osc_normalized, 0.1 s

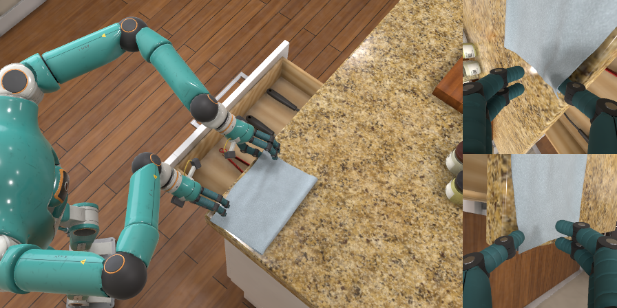R 569 -89 257, 67 -25 -70, 59 -39 71, 36, tips 0 -27 145, 12 26 146, -12 26 146. L 718 56 255, 69 -29 -66, -61 27 -75, 37, tips 0 27 145, 12 -26 147, -12 -26 147. Camera 581 -570 1591, 3 43 -90, 100 -8 -1

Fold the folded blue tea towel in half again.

[-0.026, 0.028, 0.010, 0.000, 0.000, 0.000, 0.27, 0.000, -0.023, 0.000, 0.000, 0.022, 0.000, 0.000, 0.021, 0.000, -0.029, 0.027, 0.011, 0.000, 0.000, 0.000, 0.28, 0.000, 0.022, 0.000, 0.000, -0.022, 0.000, 0.000, -0.022, 0.000]
